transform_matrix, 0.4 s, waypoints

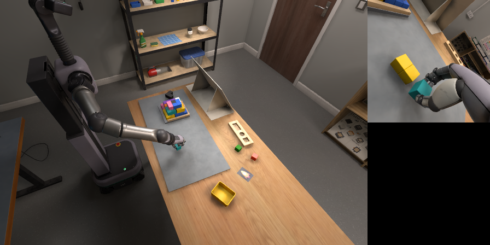R 462 -509 877, 0 -1 -100, 99 12 0, 24, tips 13 22 104, 20 58 105, 5 58 105, -8 34 51. Base. Camera 248 -1102 1820, 26 60 -76, 91 -41 -1
matrix: -0.119 0.993 0.002 0.462 0.993 0.119 -0.008 -0.509 -0.008 0.001 -1.000 0.877; gripper: 0.024; thumb: 0.013 0.022 0.104; index: 0.020 0.058 0.105; middle: 0.005 0.058 0.105; ring: -0.008 0.034 0.051
base: 0.000 0.000 0.000

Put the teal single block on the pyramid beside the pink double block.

matrix: -0.119 0.993 0.002 0.479 0.993 0.119 -0.008 -0.431 -0.008 0.001 -1.000 0.933; gripper: 0.009; thumb: 0.016 0.048 0.094; index: 0.019 0.043 0.101; middle: 0.004 0.044 0.100; ring: -0.008 0.034 0.048
